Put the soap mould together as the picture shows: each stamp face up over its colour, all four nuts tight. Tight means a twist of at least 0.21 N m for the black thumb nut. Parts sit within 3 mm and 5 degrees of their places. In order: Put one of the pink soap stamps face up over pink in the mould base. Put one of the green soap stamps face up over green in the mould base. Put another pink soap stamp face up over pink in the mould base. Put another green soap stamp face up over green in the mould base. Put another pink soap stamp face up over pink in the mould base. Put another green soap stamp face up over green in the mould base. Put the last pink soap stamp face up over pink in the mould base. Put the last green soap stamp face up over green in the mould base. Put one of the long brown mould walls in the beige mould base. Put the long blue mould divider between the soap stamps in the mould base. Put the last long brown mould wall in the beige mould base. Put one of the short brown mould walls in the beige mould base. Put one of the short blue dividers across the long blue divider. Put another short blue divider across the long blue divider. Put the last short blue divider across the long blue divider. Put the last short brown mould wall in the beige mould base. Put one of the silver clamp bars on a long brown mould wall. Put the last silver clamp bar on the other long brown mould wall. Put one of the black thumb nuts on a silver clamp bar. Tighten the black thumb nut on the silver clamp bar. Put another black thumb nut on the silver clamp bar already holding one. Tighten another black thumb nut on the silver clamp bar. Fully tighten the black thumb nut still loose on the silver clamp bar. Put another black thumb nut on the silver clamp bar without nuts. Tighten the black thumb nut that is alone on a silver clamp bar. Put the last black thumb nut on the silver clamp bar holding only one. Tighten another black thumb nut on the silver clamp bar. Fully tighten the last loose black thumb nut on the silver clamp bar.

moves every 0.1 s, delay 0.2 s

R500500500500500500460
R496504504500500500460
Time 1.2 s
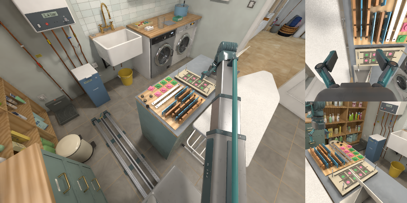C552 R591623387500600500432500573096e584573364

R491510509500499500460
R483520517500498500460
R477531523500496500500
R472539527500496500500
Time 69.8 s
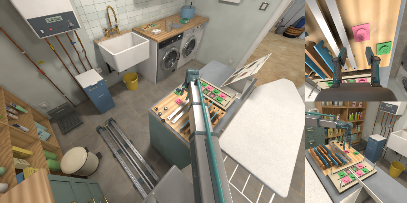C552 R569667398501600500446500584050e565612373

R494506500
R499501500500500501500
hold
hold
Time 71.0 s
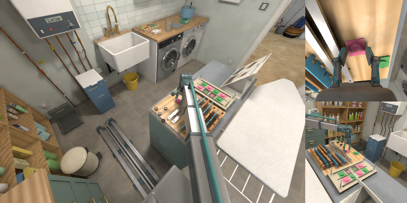C552 R561678398500600499445500583050e559620374

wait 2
R500500500500500500460
R500500500500500500460
R500500500500500500460
hold
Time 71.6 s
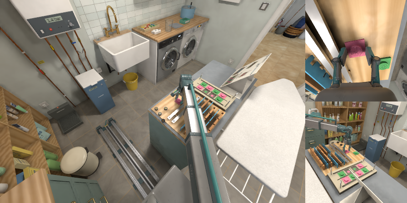C552 R561679398500600499445500583050e559621374

R500500500500500500460
R500500500500500500467
hold
hold
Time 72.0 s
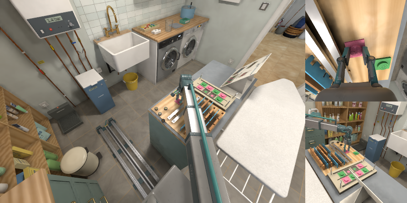C552 R561679398500600499445500583033e559621374

hold
R500498500
R500495500
R500490500
R500484500
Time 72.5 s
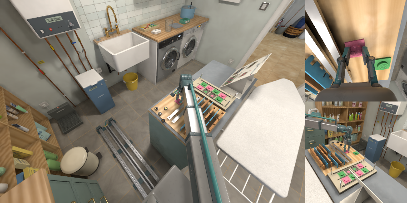C552 R561679398500600499445500583032e559621374

R500477500
R500477500
R500485500
hold
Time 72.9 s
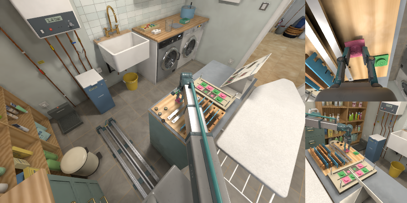C552 R561674398500600499445500583032e559617374

hold
hold
R506492501
R515485503501500500500
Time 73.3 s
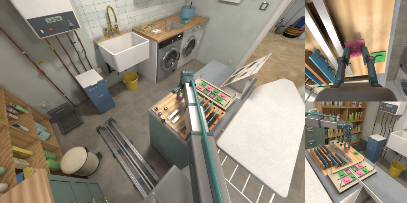C552 R561670398500600499445500583032e559614374

R531480506
R544482508502501500500
R555486510
R560490511502501500500
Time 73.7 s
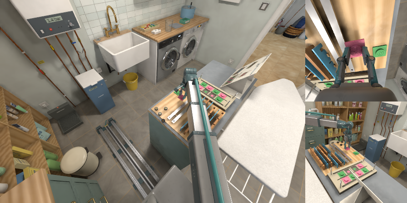C552 R567666400500600500445500583032e563611374

R562494512502501500500
R562497512502501499500
R562500512502501499500
R562501511502500499500
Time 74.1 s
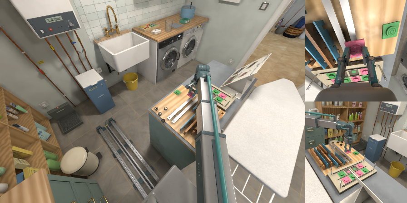C552 R587662403499600503446497584032e580607377

R562503511502500500500
R562504511502501500500
R562507511502501500500
R560509511502501499500
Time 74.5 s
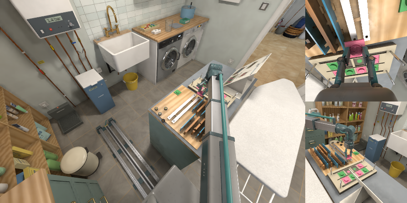C552 R609663407499600505446496584032e599607380

R555512510502501499500
R547513509502501499500
R536515507
R524515505501500500500
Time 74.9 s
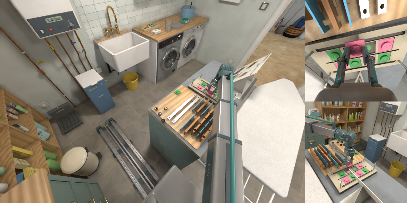C552 R629666411500600507448494585032e618610383

R512512502
hold
R501501500
hold
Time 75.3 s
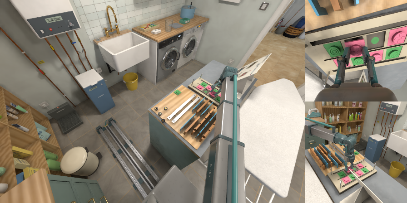C552 R637671412500600508448493585032e627614385

hold
R500503501
R500507501
R500508501
R500507500
R500504498
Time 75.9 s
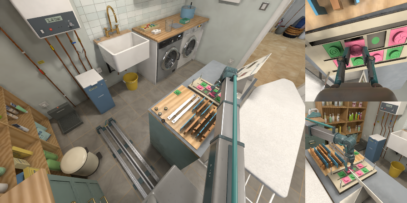C552 R637672413500600508448493585032e627615385

R500503496
R500502496
R500503497498500500500
R500504499496500500500
